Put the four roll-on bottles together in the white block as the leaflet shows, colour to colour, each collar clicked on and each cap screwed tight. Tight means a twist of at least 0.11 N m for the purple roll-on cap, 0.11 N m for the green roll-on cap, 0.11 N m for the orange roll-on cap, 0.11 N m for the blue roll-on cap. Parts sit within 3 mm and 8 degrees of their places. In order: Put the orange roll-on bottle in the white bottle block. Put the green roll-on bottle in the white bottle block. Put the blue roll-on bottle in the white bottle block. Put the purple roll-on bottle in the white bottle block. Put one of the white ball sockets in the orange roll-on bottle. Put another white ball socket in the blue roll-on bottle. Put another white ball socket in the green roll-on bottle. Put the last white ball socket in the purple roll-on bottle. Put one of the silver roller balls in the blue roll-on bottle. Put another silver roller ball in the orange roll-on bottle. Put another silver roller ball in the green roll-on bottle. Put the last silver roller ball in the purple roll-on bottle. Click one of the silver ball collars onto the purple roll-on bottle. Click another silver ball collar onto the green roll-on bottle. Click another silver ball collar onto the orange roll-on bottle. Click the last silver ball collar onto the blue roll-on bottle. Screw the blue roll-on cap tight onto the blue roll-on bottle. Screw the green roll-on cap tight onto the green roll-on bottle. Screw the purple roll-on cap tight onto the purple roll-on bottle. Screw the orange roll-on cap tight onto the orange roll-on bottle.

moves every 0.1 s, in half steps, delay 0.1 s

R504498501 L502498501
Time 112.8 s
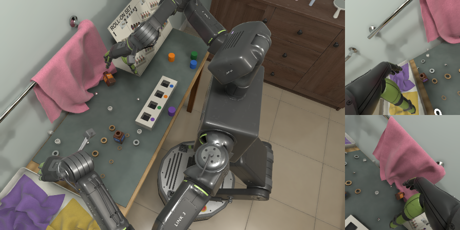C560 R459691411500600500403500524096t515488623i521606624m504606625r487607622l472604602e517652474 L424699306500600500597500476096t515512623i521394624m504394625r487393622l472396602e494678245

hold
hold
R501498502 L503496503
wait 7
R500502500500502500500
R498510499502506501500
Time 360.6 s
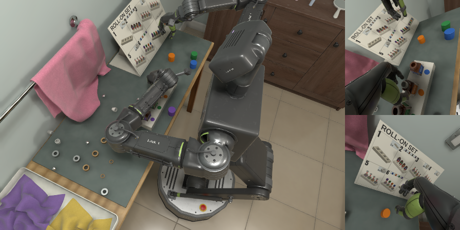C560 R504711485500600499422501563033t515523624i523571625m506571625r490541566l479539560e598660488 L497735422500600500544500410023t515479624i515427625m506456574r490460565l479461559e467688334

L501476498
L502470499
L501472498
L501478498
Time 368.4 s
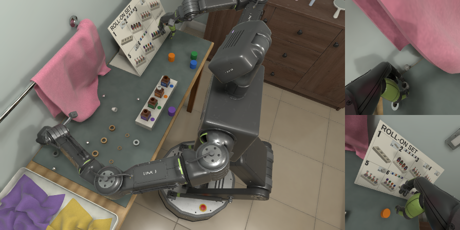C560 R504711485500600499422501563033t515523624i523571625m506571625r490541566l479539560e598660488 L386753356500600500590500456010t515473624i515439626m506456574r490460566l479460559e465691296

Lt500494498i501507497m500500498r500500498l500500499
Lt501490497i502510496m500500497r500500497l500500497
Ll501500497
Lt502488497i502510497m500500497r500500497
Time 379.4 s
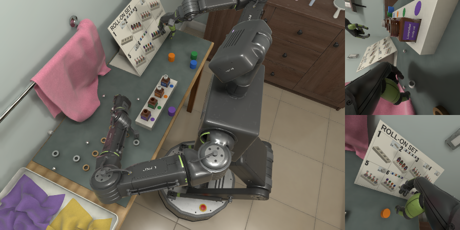C560 R504711485500600499422501563033t515523624i523571625m506571625r490541566l479539560e598660488 L446748399438570535450500413023t515480625i515427625m507457574r490460566l479461560e464681292

hold
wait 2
L496502499
L492506498501498498500
L494510500
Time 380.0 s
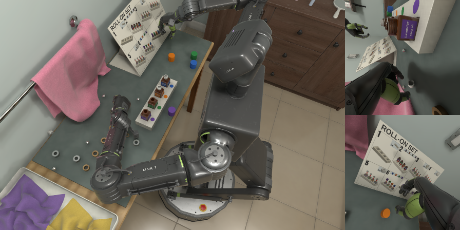C560 R504711485500600499422501563033t515523624i523571625m506571625r490541566l479539560e598660488 L446749399438570535450500413023t515480625i515427625m507457574r490460566l479461560e464682293

L498512501500500500500
L498514501
L500516500
L500514500
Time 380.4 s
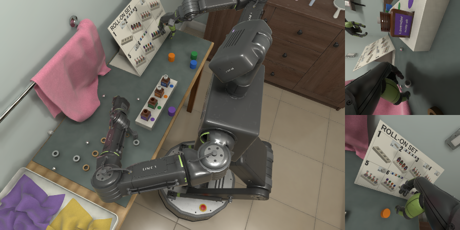C560 R504711485500600499422501563033t515523624i523571625m506571625r490541566l479539560e598660488 L445752399439571535451500413023t515480625i515427625m507457574r490460566l479461560e464684294

L500508500
L500504500
L502500499
hold
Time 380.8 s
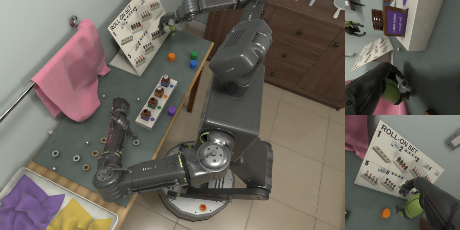C560 R504711485500600499422501563033t515523624i523571625m506571625r490541566l479539560e598660488 L444754400439571535451500413023t515480625i515427625m507457574r490460566l479461560e464686294

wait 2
L502500499
L502504499
L502502499
hold
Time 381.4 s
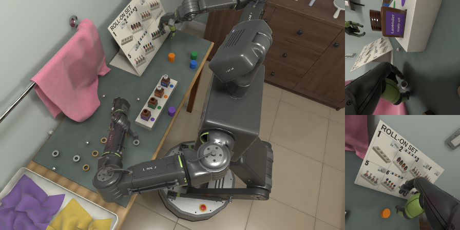C560 R504711485500600499422501563033t515523624i523571625m506571625r490541566l479539560e598660488 L445755400439571535451500413023t515480625i515427625m507457574r490460566l479461560e464687294

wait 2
Lt500495500i500505500
hold
Lt500495500i500505500
Lt500495500i500505500
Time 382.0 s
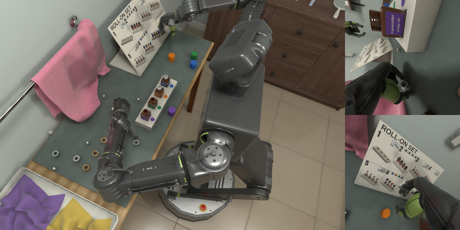C560 R504711485500600499422501563033t515523624i523571625m506571625r490541566l479539560e598660488 L445755400439571535451500413018t515476625i515430625m507457574r490460566l479461560e464687294

Lt500495500i500505500
Lt500495500i500505500
Lt500495500i500505500
Lt500496500i500505500
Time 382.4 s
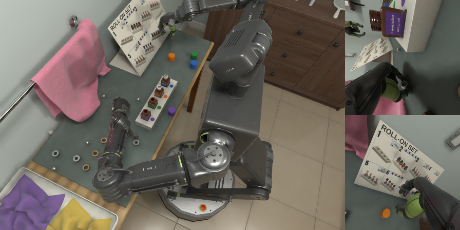C560 R504711485500600499422501563033t515523624i523571625m506571625r490541566l479539560e598660488 L445755400439571535451500413010t515471625i515435625m507457574r490460566l479461560e464687294

Lt500499499i500502499
Lt500495498i501506498m500500499r500500499l500500499
Lt501490497i502509497m500500497r500500497l501500497
Lt501489497
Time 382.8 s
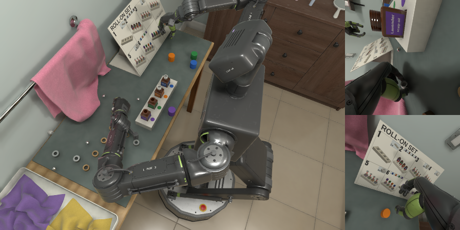C560 R504711485500600499422501563033t515523624i523571625m506571625r490541566l479539560e598660488 L445755400438571535451500413008t515470624i515437625m507457574r490460566l478461560e464687294

Lm500500497r500500497
Li501509497m500500497r500500497l501499497
Lm500500497
Lm500500497r500500497
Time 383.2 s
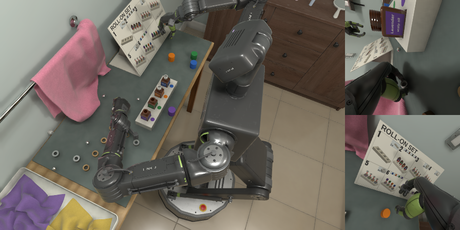C560 R504711485500600499422501563033t515523624i523571625m506571625r490541566l479539560e598660488 L445755400438571535451500413006t515469624i516438625m507457570r490460562l479461556e464687294

Lm500500497r500499497l500500498
hold
Lm500500497r500499497l500500498
hold
Lm500500497r500499498l500499498
hold
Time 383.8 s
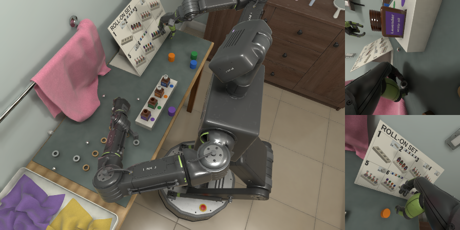C560 R504711485500600499422501563033t515523624i523571625m506571625r490541566l479539560e598660488 L445755400439571535451500413007t515469624i516438625m507456565r490459557l479460552e464687294

hold
L503488497m500499499r500498499l500499499
L503476497
L503458497501498498500
L507444498499496496500
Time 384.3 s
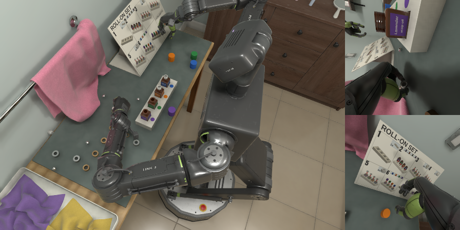C560 R504711485500600499422501563033t515523624i523571625m506571625r490541566l479539560e598660488 L445752400438571535451500413007t515469624i516438625m507456563r490457556l478459551e464685294

L515442500499492487500
L523452500497488479500e494442509
L527462499498486475500
L527470499499484473500
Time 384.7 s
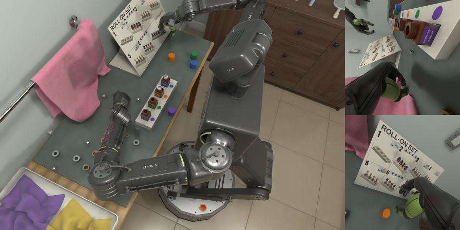C560 R504711485500600499422501563033t515523624i523571625m506571625r490541566l479539560e598660488 L448742400443576531456504410007t515469624i516438625m507456563r490457555l478458550e463675294

L525474498497484472500
L522476502498486475500
L522478502498486475500
L522478502498484475500
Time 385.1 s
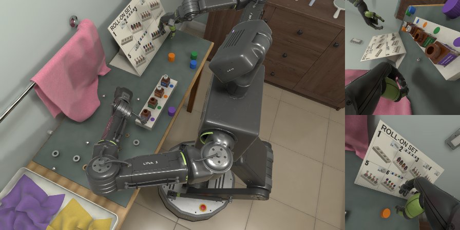C560 R504711485500600499422501563033t515523624i523571625m506571625r490541566l479539560e598660488 L454736400456587524468510406007t515469624i516438625m507456563r490457555l478458550e462668296

L522476502498484475500
L524476502499484473500e501472511
L524478502499484473500
L524482502496486474500
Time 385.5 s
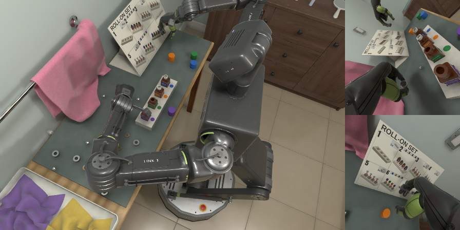C560 R504711485500600499422501563033t515523624i523571625m506571625r490541566l479539560e598660488 L459732400472594519482514403007t515469624i516438625m507456563r490457555l478458550e463663297

L526484503496486474500
L526486503498484475500
L529488501498484475500
L531490502498484475500
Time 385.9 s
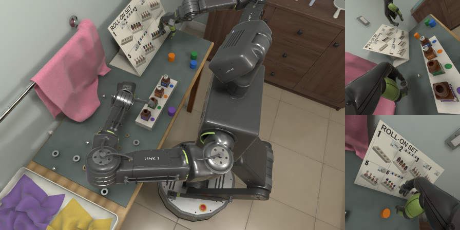C560 R504711485500600499422501563033t515523624i523571625m506571625r490541566l479539560e598660488 L465729401489598514496514401007t515469624i516438625m507456563r490457555l478458550e463661299

L532492502498486475500
L530494504498486475500
L530496504499484473500
L530496504499484473500
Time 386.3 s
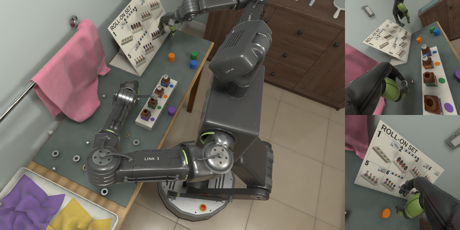C560 R504711485500600499422501563033t515523624i523571625m506571625r490541566l479539560e598660488 L472728402507599513510512401007t515469624i516438625m507456563r490457555l478458550e462662299

L530494504498484475500
L532494502498484475500
L534496503498486475500
L535500501498486475500
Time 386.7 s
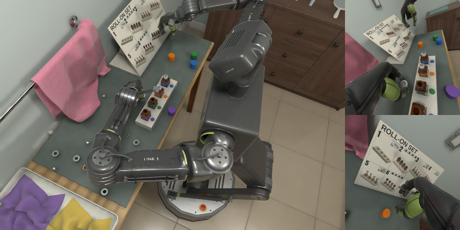C560 R504711485500600499422501563033t515523624i523571625m506571625r490541566l479539560e598660488 L480727403525596513524507403007t515469624i516438625m507456563r490457555l478458550e462664300

L532506502498486477500e498508506
L531514502499488481500
L524516502499492487500
L516514500
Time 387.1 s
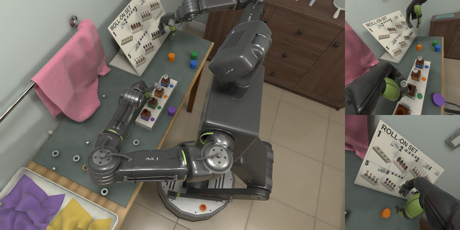C560 R504711485500600499422501563033t515523624i523571625m506571625r490541566l479539560e598661488 L487729404539591515535501406007t515469624i516438625m507456563r490457555l478458550e462666301

L507508498501500498500
hold
L501498498
hold
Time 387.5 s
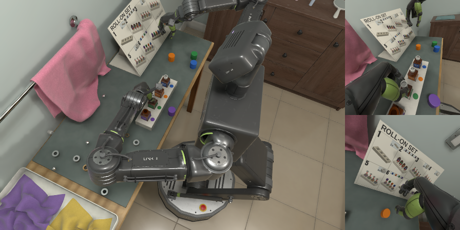C560 R504711485500600499422501563033t515523624i523571625m506571625r490541566l479539560e598661488 L489731405542590516536500407007t515469624i516438625m507456563r490457555l478458550e462668302

hold
L502500499503500503500
L502502499508500508500
L503504497508500508500
L503506497
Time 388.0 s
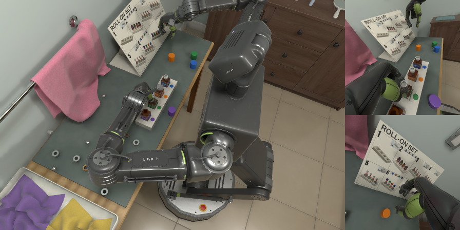C560 R504711485500600499422501563033t515523624i523571625m506571625r490541566l479539560e598661488 L489731405539590518536503407007t515469624i516438625m507456563r490457555l478458550e462670301

L502506499
L502506501t502490497i501508498
L500506500
L501506498e499500504
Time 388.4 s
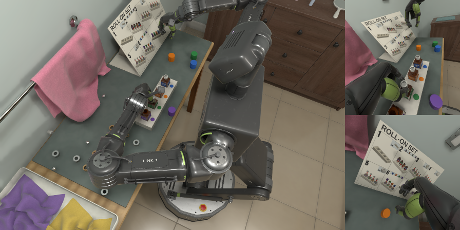C560 R504711485500600499422501563033t515523624i523571625m506571625r490541566l479539560e598661488 L489733405538590520536505407007t515469624i516438625m507456563r490457555l478458550e462672301

L501506498
L501506498
L501508496
L501506496
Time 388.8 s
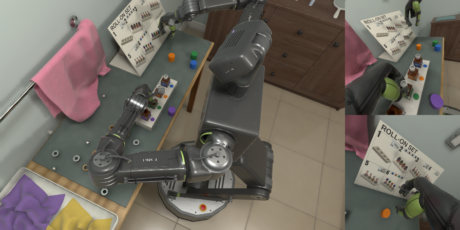C560 R504711485500600499422501563033t515523624i523571625m506571625r490541566l479539560e598660488 L489735405538590520536505407007t516468624i515437625m507456563r490457555l478458550e462672301

L501498498
Lt499492498i501510497
hold
hold
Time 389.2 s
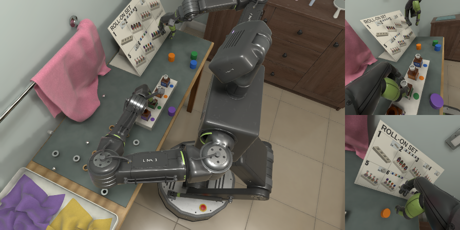C560 R504711485500600499422501563033t515523624i523571625m506571625r490541566l479539560e598660488 L489735405538590520536505407007t517468624i515437625m507456563r490457555l478458550e462672301

hold
hold
Li501509498
Lt500496499i501504499
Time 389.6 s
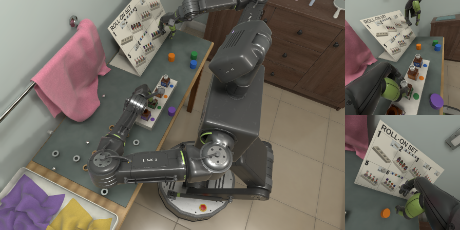C560 R504711485500600499422501563033t515523624i523571625m506571625r490541566l479539560e598660488 L489735405538590520536505407007t517468624i515438625m507456563r490457555l478458550e462672301

Lt500501500i500499500
Lt500503500i500498500
Lt500504500i500496500
Lt499509500i500491500m500500502r500502502l500501502
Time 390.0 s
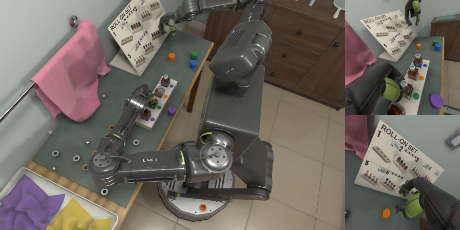C560 R504711485500600499422501563033t515523624i523571625m506571625r490541566l479539560e598660488 L489735405538590520536505407009t517470624i515436625m507456563r490457555l478458550e462672301

Lt499509500i500492500m500501505r500501503l501502505
Lt499506500i500495500m500502508r500502507l500501504
Lm499501507r500500505l501501506
Lm499500506r500501503
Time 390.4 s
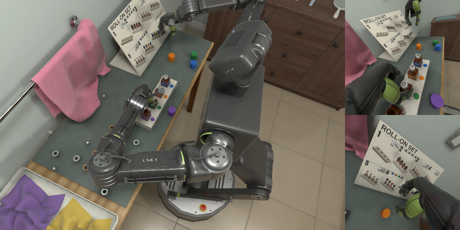C560 R504711485500600499422501563033t515523624i523571625m506571625r490541566l479539560e598660488 L489735405538590520536505407021t516478624i515428625m507457567r490458559l478460554e462673301

Lr500500502l501501504
Lr500500502l500500502
Lm500499502
Lr500500502l500500501
hold
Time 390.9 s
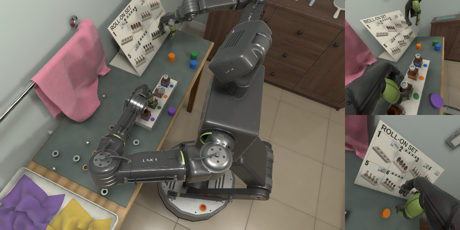C560 R504711485500600499422501563033t515523624i523571625m506571625r490541566l479539560e598660488 L489735405538590520536505407022t516479624i515427625m506457574r490459564l479461559e462673301

L501492496
L501480496r500501501
L501468498
L502458501
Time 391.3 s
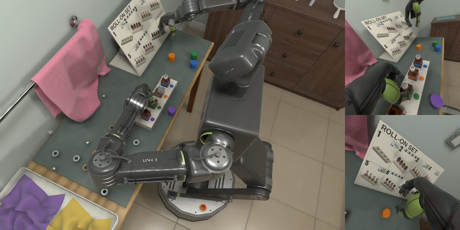C560 R504711485500600499422501563033t515523624i523571625m506571625r490541566l479539560e598660488 L489733405538591520536505407022t516479624i515427625m506456574r490460565l479461560e462671301

L502460501
L502468499
L502480499
hold
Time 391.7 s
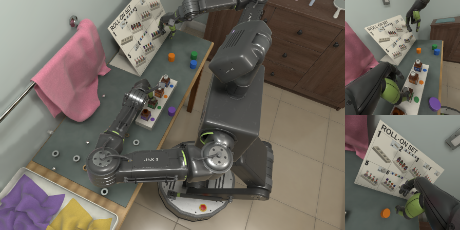C560 R504711485500600499422501563033t515523624i523571625m506571625r490541566l479539560e598660488 L489725405538591520536505407022t516479624i515427625m506456574r490460566l479461560e462666300

hold
hold
B505500500
B516500500
B526500500
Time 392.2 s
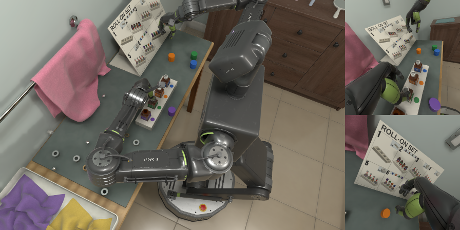C560 R504711485500600499422500563033t515523624i523571625m506571625r490541566l479539560e597660488 L489725406538591520536505407022t516479624i515427625m506456574r490460566l479461560e461666301

B529500500
B522500500
hold
hold
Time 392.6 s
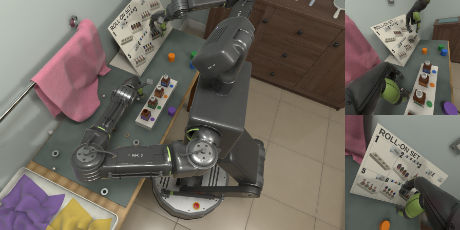C560 R491711488501600499422501563033t515523624i523571625m506571625r490541566l479539560e587660491 L477726409538590519536505407022t516479624i515427625m506456574r490460566l479461560e451666303

hold
hold
hold
hold
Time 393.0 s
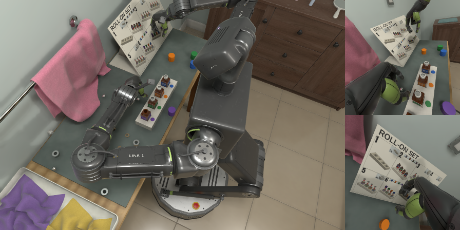C560 R494710487500600500422500563033t515523624i523571625m506571625r490541566l479539560e588660490 L480724408537591520536506407022t516479624i515427625m506456574r490460566l479461560e451666303

hold
hold
hold
hold
